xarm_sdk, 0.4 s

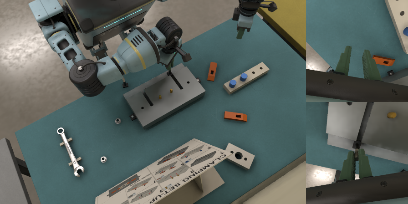R 413 70 86, 1 1 -100, 48 -88 0, 8. L 460 373 131, 0 0 -100, 71 -70 0, 24. Base. Camera 928 -245 1002, -40 17 -90, 51 86 -6
right.set_servo_cartesian([413.4, 69.9, 85.5, -179.9, -0.5, 28.6])
right.set_gripper_position(65)
left.set_servo_cartesian([460.1, 372.6, 131.2, 179.8, -0.2, 45.2])
left.set_gripper_position(184)
base.move(0.0, 0.0, 0.0)

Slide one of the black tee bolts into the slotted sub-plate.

right.set_servo_cartesian([444.6, 68.9, 84.5, -179.9, -0.5, 28.6])
right.set_gripper_position(54)
left.set_servo_cartesian([460.4, 372.4, 130.7, 179.9, -0.1, 45.1])
base.move(0.0, 0.1, 0.0)
